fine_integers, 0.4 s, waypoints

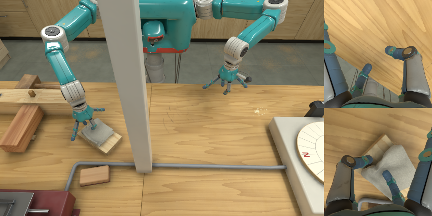R 584 -261 895, 0 0 -100, 51 86 0, 31, tips 0 -22 123, 97 0 108, 0 22 123, -90 0 114. L 421 348 979, 0 0 -100, 100 3 0, 39, tips 0 26 123, 96 0 108, 0 -26 123, -92 0 112. Camera 1118 84 1642, -65 -2 -76, -3 100 0
58430,-26092,89528,-8359,-30249,47,3082,0,-2237,12311,9655,0,10828,0,2184,12284,-8994,0,11386,42119,34811,97884,-21839,-22525,-43,3872,0,2594,12320,9619,0,10844,0,-2618,12299,-9219,0,11205

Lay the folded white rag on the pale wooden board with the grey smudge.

57629,-24326,93536,-9459,-29907,59,5922,0,-3678,12315,9567,0,10876,0,3637,12285,-9295,0,11089,42117,34798,97902,-21839,-22528,-45,3834,0,2559,12316,9600,0,10835,0,-2671,12303,-9572,0,10870
